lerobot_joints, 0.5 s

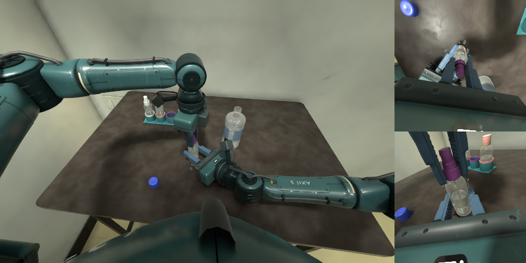R joints 56 36 -97 119 -29 -37 -91, 424 52 34, 63 75 -21, 76 -65 0, 33. L joints 93 24 -91 102 93 -90 151, 421 50 92, 0 0 -100, 96 -29 0, 22. Torso joints 268. Base. Head 5 45. Camera 110 7 441, 70 6 -71, 9 -100 0
{"right_j1.pos": 55.6, "right_j2.pos": 36.3, "right_j3.pos": -96.7, "right_j4.pos": 119.2, "right_j5.pos": -29.5, "right_j6.pos": -37.4, "right_j7.pos": -91.4, "right_grip.pos": 30, "left_j1.pos": 93.2, "left_j2.pos": 24.4, "left_j3.pos": -91.2, "left_j4.pos": 102.4, "left_j5.pos": 93.1, "left_j6.pos": -89.6, "left_j7.pos": 151.3, "left_grip.pos": 20, "t1.pos": 267.9, "forward.pos": 0.0, "left.pos": 0.0, "turn_left.pos": 0.0, "pan.pos": 5.0, "tilt.pos": 45.0}

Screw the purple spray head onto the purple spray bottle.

{"right_j1.pos": 55.5, "right_j2.pos": 36.3, "right_j3.pos": -96.8, "right_j4.pos": 119.2, "right_j5.pos": -29.5, "right_j6.pos": -37.3, "right_j7.pos": -91.4, "right_grip.pos": 0, "left_j1.pos": 92.7, "left_j2.pos": 24.3, "left_j3.pos": -90.3, "left_j4.pos": 102.3, "left_j5.pos": 92.7, "left_j6.pos": -90.4, "left_j7.pos": 131.8, "left_grip.pos": 0, "t1.pos": 268.0, "forward.pos": 0.0, "left.pos": 0.0, "turn_left.pos": 0.0, "pan.pos": 5.0, "tilt.pos": 45.0}
